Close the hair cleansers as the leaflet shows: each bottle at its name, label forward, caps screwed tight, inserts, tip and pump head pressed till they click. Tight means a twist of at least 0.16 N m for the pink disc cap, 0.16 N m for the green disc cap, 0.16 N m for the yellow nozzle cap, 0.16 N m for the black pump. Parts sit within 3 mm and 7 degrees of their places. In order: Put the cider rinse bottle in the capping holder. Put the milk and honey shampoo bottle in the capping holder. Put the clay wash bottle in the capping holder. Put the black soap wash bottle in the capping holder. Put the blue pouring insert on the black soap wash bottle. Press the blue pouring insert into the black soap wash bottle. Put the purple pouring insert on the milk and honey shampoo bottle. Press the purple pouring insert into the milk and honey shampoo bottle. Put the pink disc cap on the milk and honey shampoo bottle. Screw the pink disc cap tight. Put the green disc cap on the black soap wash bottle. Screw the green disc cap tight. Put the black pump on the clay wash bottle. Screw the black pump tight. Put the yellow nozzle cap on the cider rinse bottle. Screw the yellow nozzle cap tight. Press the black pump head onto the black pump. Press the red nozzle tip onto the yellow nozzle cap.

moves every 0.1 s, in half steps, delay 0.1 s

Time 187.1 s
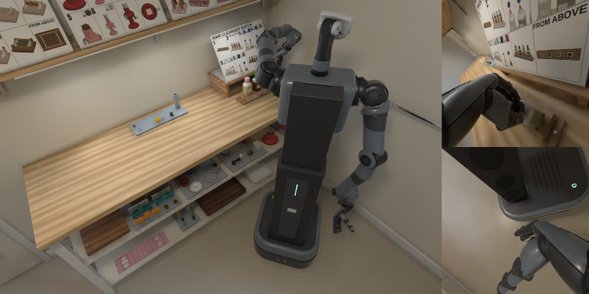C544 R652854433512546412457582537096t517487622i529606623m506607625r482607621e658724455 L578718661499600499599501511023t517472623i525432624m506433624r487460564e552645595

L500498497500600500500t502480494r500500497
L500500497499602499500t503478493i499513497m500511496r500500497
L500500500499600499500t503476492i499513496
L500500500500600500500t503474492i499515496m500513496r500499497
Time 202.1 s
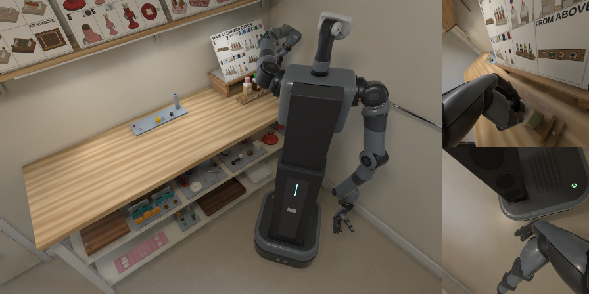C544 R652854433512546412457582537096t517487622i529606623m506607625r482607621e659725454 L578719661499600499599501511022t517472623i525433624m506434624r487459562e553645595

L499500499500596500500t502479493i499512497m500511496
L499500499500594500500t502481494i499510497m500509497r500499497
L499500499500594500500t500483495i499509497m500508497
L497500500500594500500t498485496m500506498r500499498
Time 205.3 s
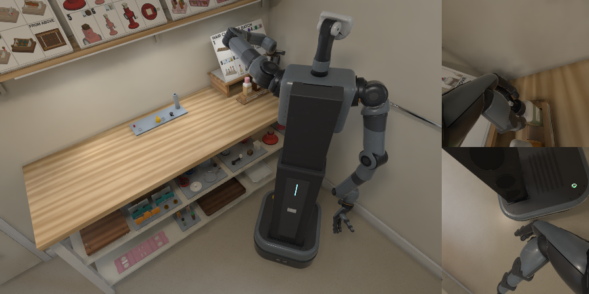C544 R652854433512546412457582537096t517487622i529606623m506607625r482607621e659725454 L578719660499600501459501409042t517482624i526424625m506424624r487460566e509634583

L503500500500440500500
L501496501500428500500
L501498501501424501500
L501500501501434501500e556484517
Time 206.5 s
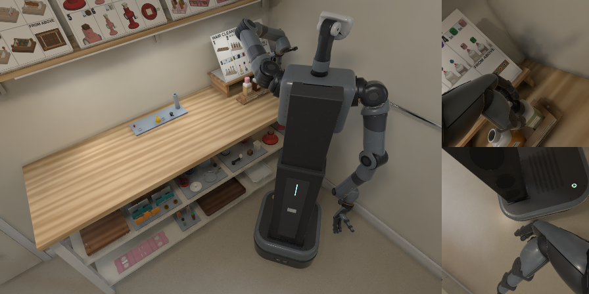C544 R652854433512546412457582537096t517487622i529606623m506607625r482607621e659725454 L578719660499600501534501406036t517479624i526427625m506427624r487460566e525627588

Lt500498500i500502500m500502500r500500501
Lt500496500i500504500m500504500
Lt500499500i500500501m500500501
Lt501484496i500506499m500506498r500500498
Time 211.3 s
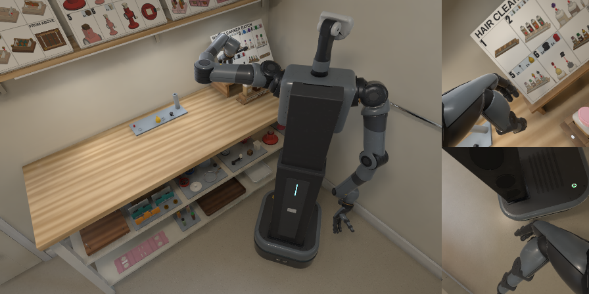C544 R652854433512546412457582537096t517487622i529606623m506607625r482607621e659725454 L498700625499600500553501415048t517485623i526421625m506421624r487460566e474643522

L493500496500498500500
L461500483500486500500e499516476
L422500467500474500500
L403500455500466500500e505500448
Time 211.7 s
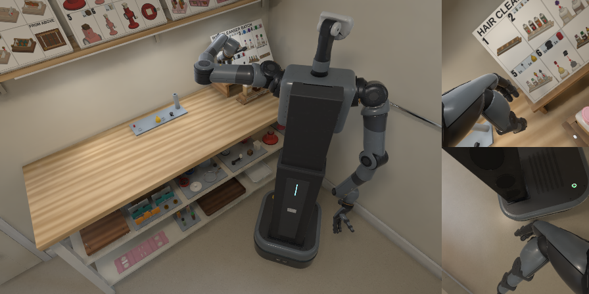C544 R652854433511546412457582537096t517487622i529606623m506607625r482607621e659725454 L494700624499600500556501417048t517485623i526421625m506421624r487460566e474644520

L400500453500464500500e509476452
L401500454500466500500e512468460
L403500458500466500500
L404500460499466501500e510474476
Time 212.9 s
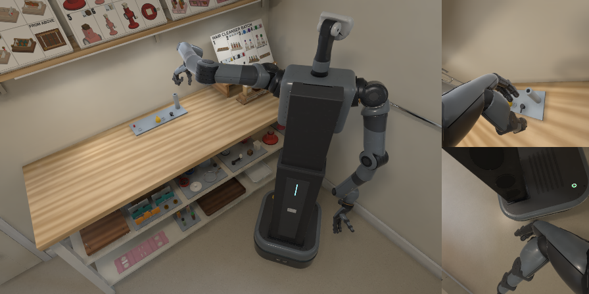C544 R652854433512546412457582537096t517487622i529606623m506607625r482607621e659725454 L431700596499600500598501480048t517485623i526421625m506421624r487460566e478634506

L404506457499466501500
L407518460499466501500e490508532
L411532461500466500500
L418552465501466501500
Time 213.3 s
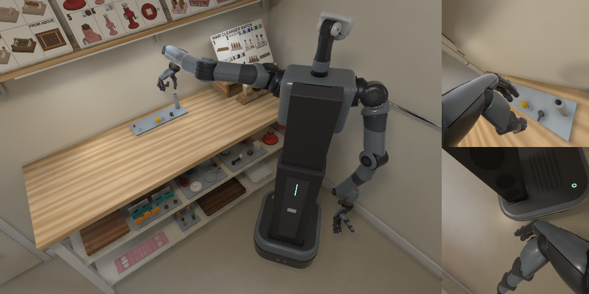C544 R652854433512546412457582537096t517487622i529606623m506607625r482607621e659725454 L410702586500600499600500506048t517485623i526421625m506421624r487460566e477635511

L425566470500466503500
L444570477500470503500
L461570483500472500500
L468556487500478500500e505504582
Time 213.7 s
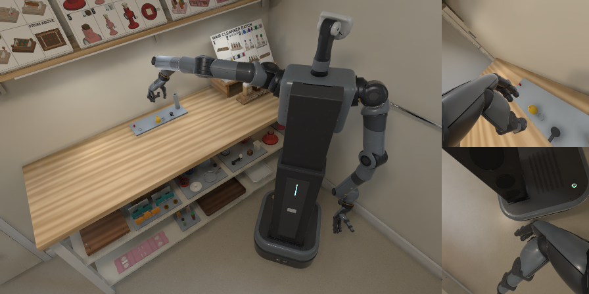C544 R652854433512546412457582537096t517487622i529606623m506607625r482607621e658724455 L394715580500600499595500530048t517485623i526421625m506421624r487460566e475638524

L476536493500484503500
L485530493500488503500
L490534493501490501500
L489530494501490501500
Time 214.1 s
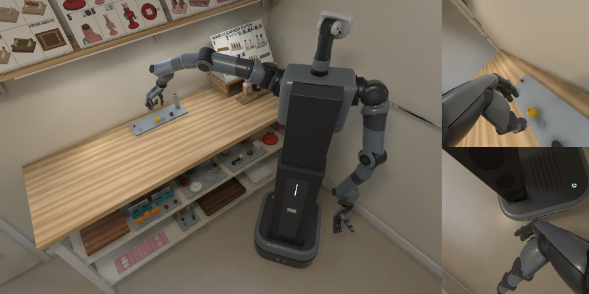C544 R652854433512546412457582537096t517487622i529606623m506607625r482607621e658724455 L388725577500600498590501543048t517485623i526421625m506421624r487460566e477638541

L489528494500490500500
L490530496500492500500
L493536499
L496538499
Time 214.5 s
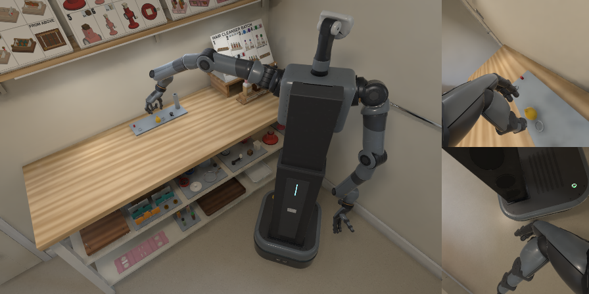C544 R652854433512546412457582537096t517487622i529606623m506607625r482607621e658724455 L386731576500600499587501549048t517485623i526421625m506421624r487460566e478643548

L499524499
L499508499
hold
hold
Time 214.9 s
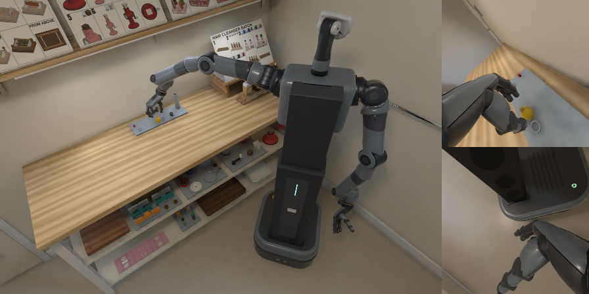C544 R652854433512546412457582537096t517487622i529606623m506607625r482607621e658724455 L385737576500600499587501549048t517485623i526421625m506421624r487460566e478647550

L501500501
hold
L500510500e497510497
L499528501
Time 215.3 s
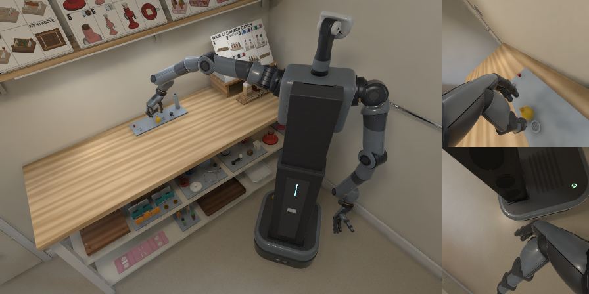C544 R652854433512546412457582537096t517487622i529606623m506607625r482607621e658724455 L385737576500600499587501549048t517485623i526421625m506421624r487460566e478647550

L500542500
L501546501e499538504
Re499500501 L500542500500498500500
L500532500e499532499
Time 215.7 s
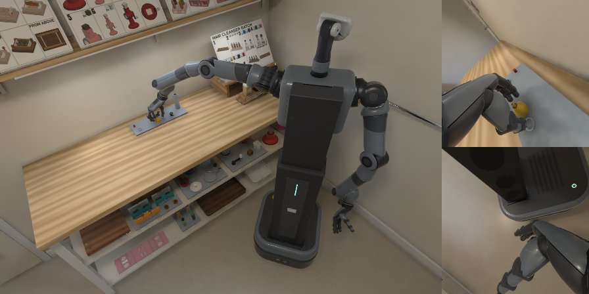C544 R652854433512546412457582537096t517487622i529606623m506607625r482607621e659725453 L385746576500600499587501550048t517485623i526421625m506421624r487460566e478654551

L499518499
hold
L500500500
hold
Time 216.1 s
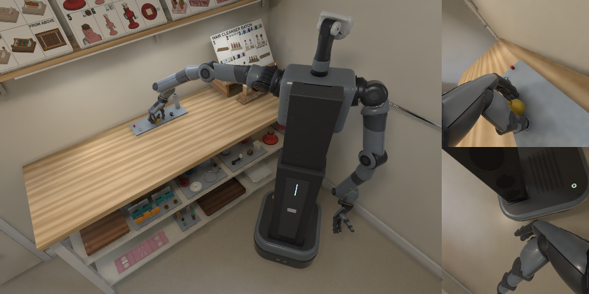C544 R652854433512546412457582537096t517487622i529606623m506607625r482607621e658725455 L385749576500600499587501550048t517485623i526421625m506421624r487460566e477659551

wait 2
Lt500497500i500503500m500502500
Lt500492500i499509500m500508500
Lt500488500i499512500m500512500
Lt500492500i499507500m500508500
Lt500493499i500503499m500502499r500500499
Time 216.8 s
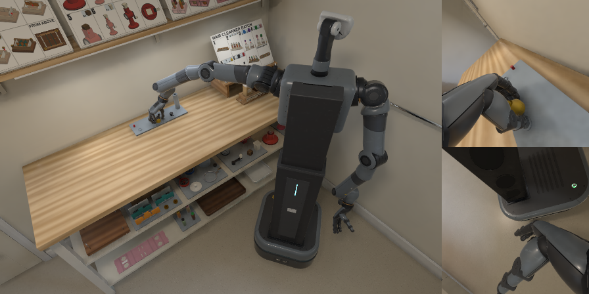C544 R652854433512546412457582537096t517487622i529606623m506607625r482607621e658724455 L385749576500600499587501550034t517479624i526429625m506428624r487460566e477658551

Lt500494498i500501499m500499499r500500498
Lt500493498i500501499m500500499r500500497
Lt500492498i500504499m500503499
L500498500t500492499i500505499m500504500r500499498
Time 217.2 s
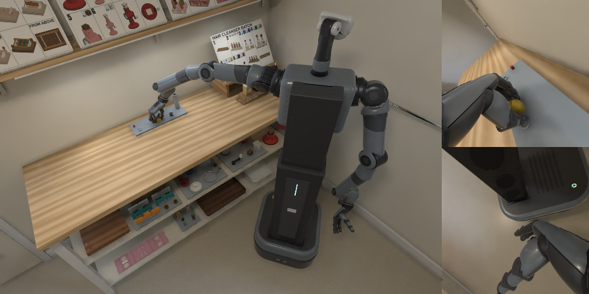C544 R652854433512546412457582537096t517487622i529606623m506607625r482607621e658724455 L385749576500600499587501550027t517475623i525432624m506431623r487460565e477658551

L500482500499490501500t500491498i500506499r500499498
L501464501499480501500t501490498m500504499r500499498
L507442504500472500500t501488498i499507499m500506499r500499498e499482496
L513432504500468500500t501488497i499508498m500507498
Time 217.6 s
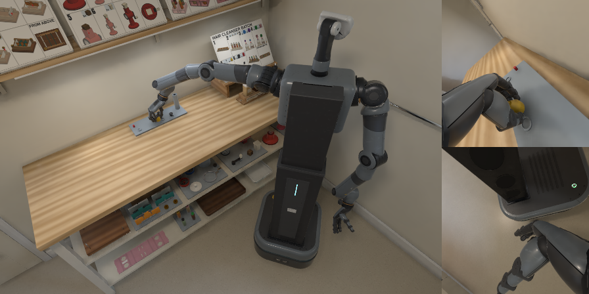C544 R652854433512546412457582537096t517487622i529606623m506607625r482607621e658724455 L385745576499600498583502556024t517473623i525432624m506432624r487459562e478657551

L507450501500478500500t501486497i499509498m500507498r500500498
L506482503t502484496i499510498m500508497
Lt502483496
Lt502484496r500499498
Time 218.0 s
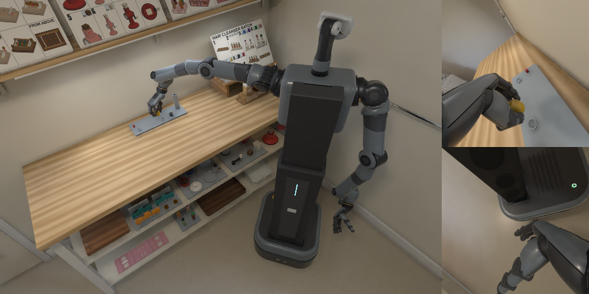C544 R652854433512546412457582537096t517487622i529606623m506607625r482607621e658724455 L387736577499600499573501568024t517473623i525433624m506432624r487458560e477654551

Lt502486496i499509498m500507498
Lt502487497i499508498m500506498r500499498
L501498501t501489497i499507498
Lt501490497m500505498
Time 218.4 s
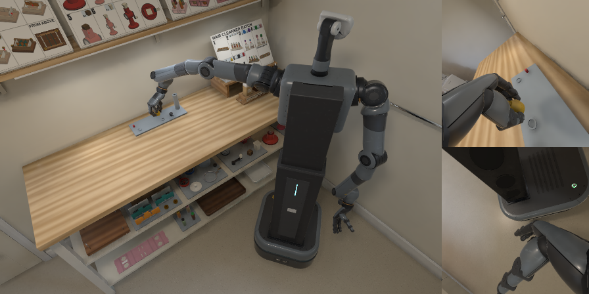C544 R652854433512546412457582537096t517487622i529606623m506607625r482607621e658724455 L387736577500600498573501568023t517473623i525433625m506433624r487458558e477654551

L501500501t501491498i500506499m500505499r500500499
Lm500504499
Lt501489498
Lt501490498
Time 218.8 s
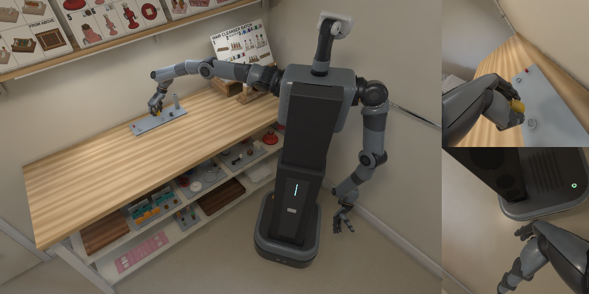C544 R652854433512546412457582537096t517487622i529606623m506607625r482607621e658724455 L387736577500600498573501568024t517474623i525433625m506433624r486457557e477654551

L510478504500492500500
L525444512500476500500t501492498i500505498
L538416513500466500500
L544410513500464500500t501491498
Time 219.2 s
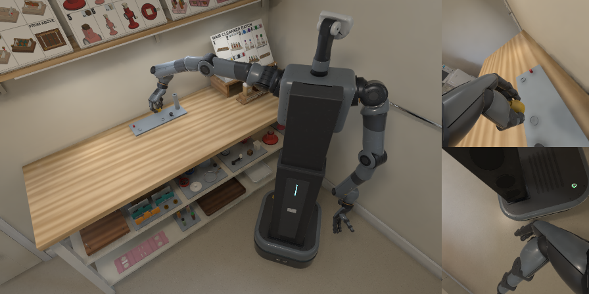C544 R652854433512546412457582537096t517487622i529606623m506607625r482607621e658724455 L390728579500600499565501576024t517474623i525433625m506433624r486457556e478650551

L548412517499462499500t501487497i499507498m500505498
L555422522499462499500t502484496i499508498m500507497
L565434526499462499500
L578448530499462499500t502484496i499509498m500507498
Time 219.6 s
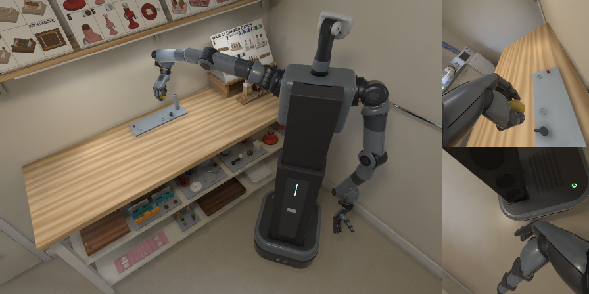C544 R652854433512546412457582537096t517487622i529606623m506607625r482607621e658724455 L401710583500600499542501591023t517473623i525434624m506433624r486457556e479642550

L587466535499462499500
L592482536499462499500
L593492538499462499500
L593498538499462499500t501486497i499508498
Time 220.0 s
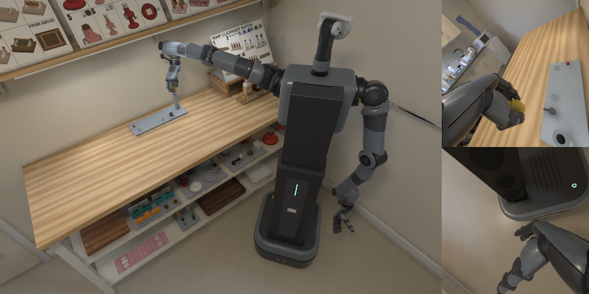C544 R652854433512546412457582537096t517487622i529606623m506607625r482607621e658724455 L419704590500600499516501599023t517473623i525434625m506433624r486457556e479638549

L594500539499462499500t501487497m500506498
L597500539500462497500i499507498
L599500540500462497500t501488497
L597500539499462499500t501489497m500505498
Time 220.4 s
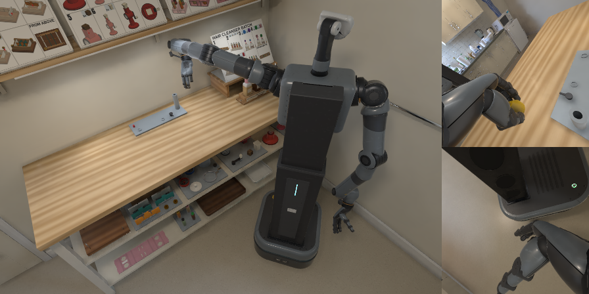C544 R652854433512546412457582537096t517487622i529606623m506607625r482607621e658724455 L439704598501600499488501599023t517473624i525434625m506433624r486457556e480637550

L594500539499462499500i500506498
L594500539500462497500
L596500540500462497500
L597500539501462499500t501486497i499507499m500506498
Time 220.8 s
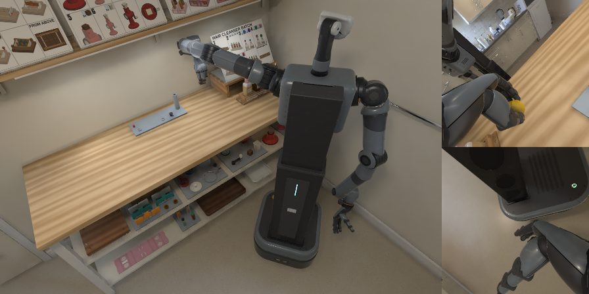C544 R652854433512546412457582537096t517487622i529606623m506607625r482607621e658724455 L459704606501600499461501592024t517474623i525434624m506433624r486457556e481638553

L596502538500462500500t501485496i499508498
L594500539500462497500m500507498
L593500540500462497500
L593502540500462497500t501487497m500506498
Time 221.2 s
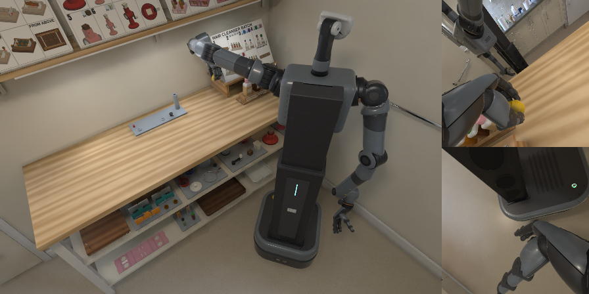C544 R652854433512546412457582537096t517487622i529606623m506607625r482607621e658724455 L479704615501600499437501578023t517473623i525434624m506433624r486457556e482638555

L596502540501462499500i500507499
L596500538501462499500
L596500538501462499500t501488497
L594500539501462499500i500506498
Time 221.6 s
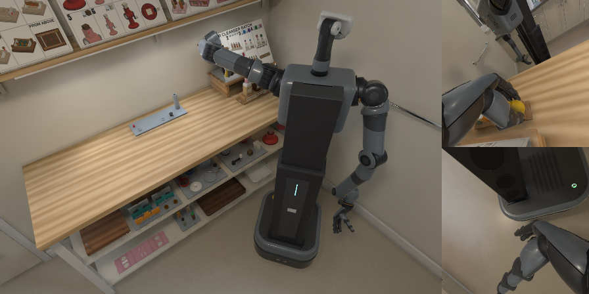C544 R652854433512546412457582537096t517487622i529606623m506607625r482607621e658724455 L499704623501600500418501558023t517473623i525434625m506433624r486457556e483638557

L594500539500462497500t501490498m500505498
L596500538500462497500t501491498i500505498
L596502538500462500500
L596502538500462500500t501489498e511496517
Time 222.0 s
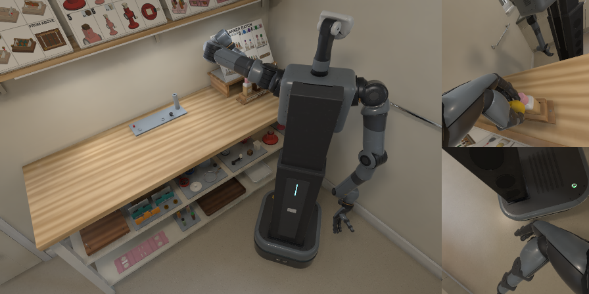C544 R652854433512546412457582537096t517487622i529606623m506607625r482607621e658724455 L519704631501600500406501533024t517474624i525434624m506434624r486457556e485639560

Re503500497 L597500539501462499500t501487497i500506499m500505498
L596502538501462499500
L594506536501462499500m500506498
L593510538501462499500e521496527
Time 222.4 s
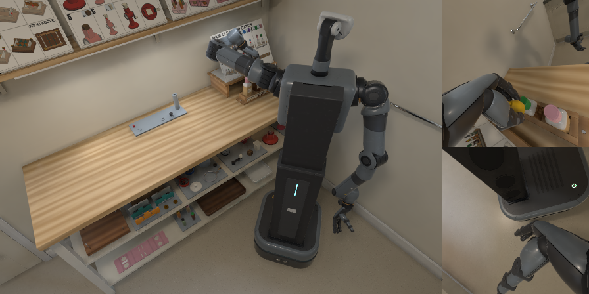C544 R651854433512546412457582537096t517487622i529606623m506607625r482607621e658725455 L540704639500600500400500505023t517473624i525434625m506433624r486457556e487639564

L590520538501462499500t501488497
L589528536501462499500t501489497m500505498
L568536526501470499500
L538540513
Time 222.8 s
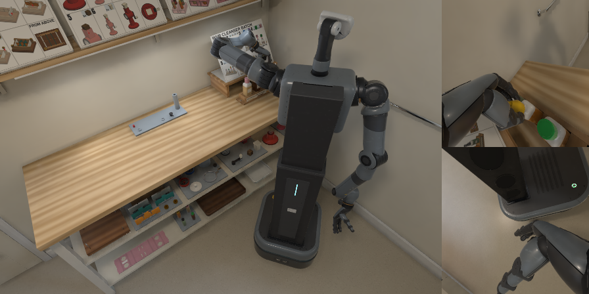C544 R652854433512546412457582537096t517487622i529606623m506607625r482607621e658724455 L558709647500600500402500479023t517473623i525434625m506433624r486457556e493639571

L516536504501496499500
Lt501491498i500505499
Lt501492499i500504499m500504499
hold
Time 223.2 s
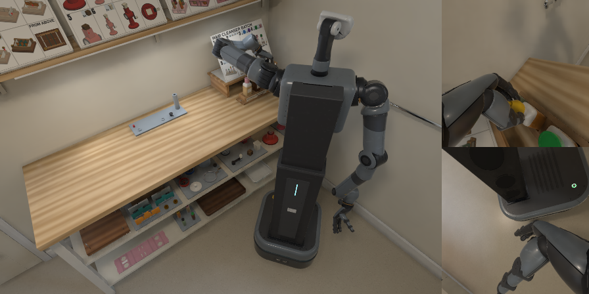C544 R652854433512546412457582537096t517487622i529606623m506607625r482607621e658724455 L561715648501600501403501475023t517473623i525434625m506433624r486457556e495642574

hold
L499502499t501492498
L499504499
L499506499t501493498m500503499
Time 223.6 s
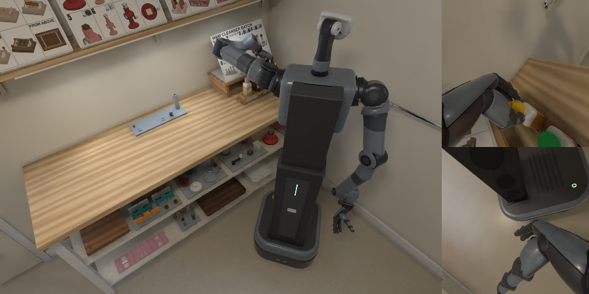C544 R652854433512546412457582537096t517487622i529606623m506607625r482607621e658724455 L561715648501600501403501475024t517474624i525434625m506433624r486457556e495642574

L500508500
L500510500
L500510500t501492499m500504499
L500508500t501491498
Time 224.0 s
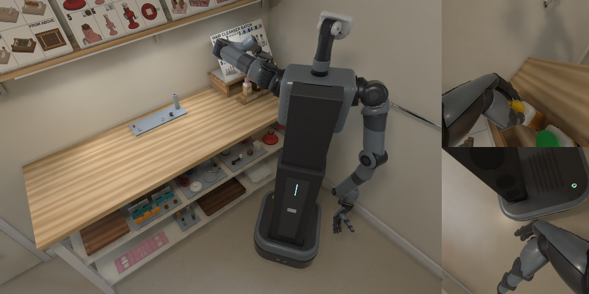C544 R652854433512546412457582537096t517487622i529606623m506607625r482607621e658724455 L561717648501600501403501475024t518474623i525434625m506433624r486457556e495642574

L500506500500506500500i500505499
L499504499500542500500
L499504501500580500500t500491498
L499506504500598500500t500490498m500505498
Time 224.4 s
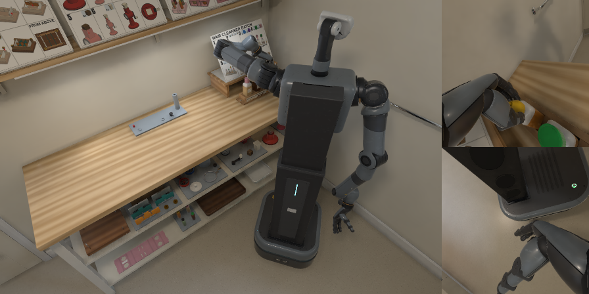C544 R652854433512546412457582537096t517487622i529606623m506607625r482607621e658724455 L561717648501600501400501496024t518474623i525434625m506433624r486457556e496644576

L499504504499602501500t500489498i500506499
L499504501500602503500i500506498
L500504503500600503500
L500504503500602503500t500490497
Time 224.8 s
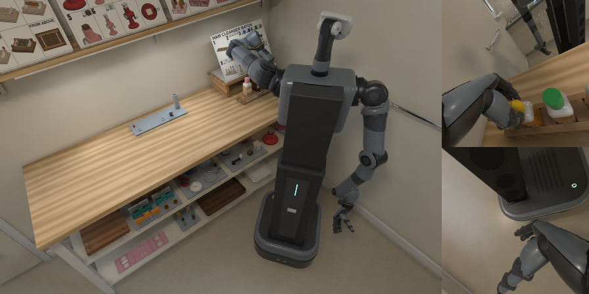C544 R652854433512546412457582537096t517487622i529606623m506607625r482607621e658724455 L560717648502600500424501565023t518473624i525434625m506433624r486457556e512651588

L500504503500604503500
L501502504500604503500
L501502504500602503500t500487497i500508499m500506498
L503502503500602503500t500485496i499509498m500508497
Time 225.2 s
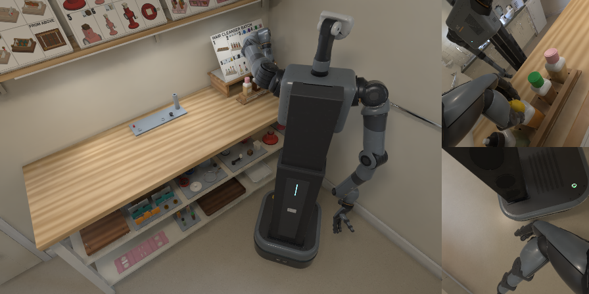C544 R652854433512546412457582537096t517487622i529606623m506607625r482607621e658724455 L560718649502600499489501599023t518473623i525433624m506433624r486457556e532655595

L503502503501602501500t500484496e534462503
L503502503501602501500t500485496
L500502503501602501500t500486497m500507498
L500502503501602501500i500508498
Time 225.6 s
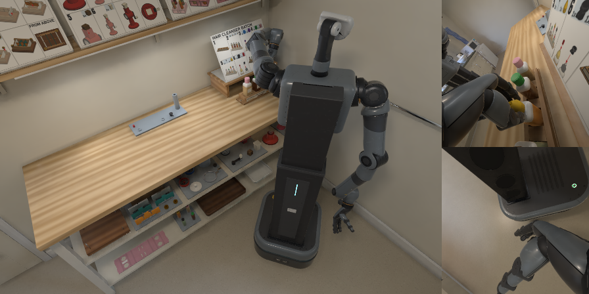C544 R652854433512546412457582537096t517487622i529606623m506607625r482607621e659725454 L561718650501600499552501585023t518473623i525434625m506434623r486457556e540648596

L501502501501604501500t500487497i500507498m500506498
L501502501500602500500
L501502501500602500500t500488497e465444481
L501502501500602500500t500489497i500506498m500506498
